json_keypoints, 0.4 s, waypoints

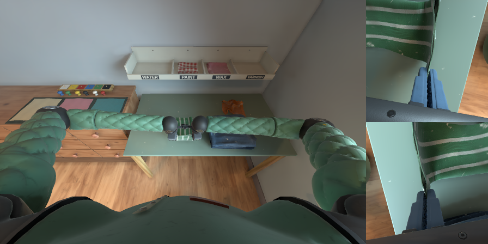R 580 -70 898, 25 11 -96, 96 9 26, 3. L 578 52 898, 25 -10 -96, -96 9 -26, 3. Base. Head 0 52. Camera 139 0 1620, 61 0 -79, 0 -100 0
{"right": {"points": [550.2, -82.5, 1013.6, 568.9, -70.8, 895.0, 591.2, -68.6, 901.0]}, "left": {"points": [547.2, 63.8, 1013.7, 566.4, 52.7, 895.2, 588.7, 50.6, 901.3]}, "base": [0.0, 0.0, 0.000], "head": [0.000, 0.906]}

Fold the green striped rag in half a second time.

{"right": {"points": [626.1, -83.3, 1031.2, 620.3, -71.7, 911.2, 646.1, -69.2, 913.0]}, "left": {"points": [624.9, 63.1, 1033.7, 619.6, 52.1, 913.6, 645.5, 49.8, 915.5]}}
